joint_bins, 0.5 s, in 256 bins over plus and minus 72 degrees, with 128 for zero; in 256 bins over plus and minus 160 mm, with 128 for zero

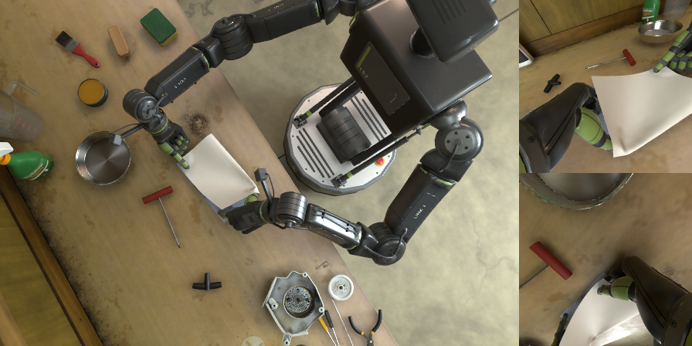R joints 76 18 -46 42 -101 99 -78, 621 -113 18, -12 90 -42, 5 -42 -91, 0, tips 17 42 126, 16 55 126, 6 45 62, -10 43 56, -22 42 51. L joints 56 27 -46 101 43 -79 60, 559 56 12, 1 -40 -92, -100 -1 -1, 64, tips 16 8 123, 16 -98 126, 6 -44 75, -10 -40 66, -21 -39 60. Torso joints 345. Camera 534 141 1072, -7 -11 -99, -85 53 0

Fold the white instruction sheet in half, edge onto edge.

128 128 128 129 128 128 128 0 128 128 128 128 128 128 128 128 128 128 128 128 128 128 128 127 141 137 135 140 126 121 182 129 132 128 128 120 127 128 128 128 128 128 128 128 128 128 128
